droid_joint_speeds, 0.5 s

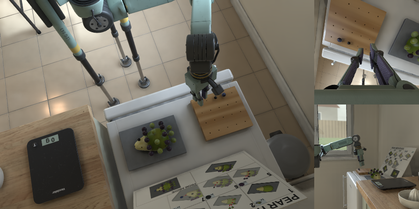R joints -72 95 69 111 85 98 -42, 697 120 954, 21 -1 -98, 2 -100 2, 17. Torso joints 618. Base. Camera 861 -132 1699, -30 14 -94, 59 81 -6

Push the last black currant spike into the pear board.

[-0.02, 0.07, 0.17, -0.36, -0.15, -0.01, -0.26, 0.86, 0.002, 0.000, 0.000, 0.000]
